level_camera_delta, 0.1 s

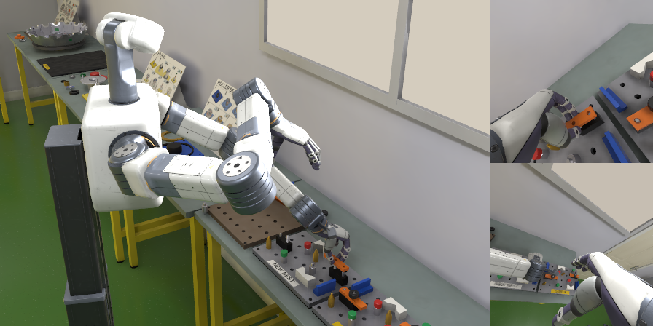R 114 672 1345, 0 100 0, 99 0 16, 96, tips 15 -12 123, 21 106 124, 4 106 125, -13 107 122, -28 104 102. L 270 1055 1466, 3 100 0, -87 2 -49, 16, tips 16 -31 124, 24 -62 125, 6 -62 125, -10 -43 56, -22 -42 51. Base. Camera 1126, 0 44 90, 100 1 0

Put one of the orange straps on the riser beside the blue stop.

R500500500 L501503500500500500485t504471488i498514494m499513494r500500500l500500500 B500500500
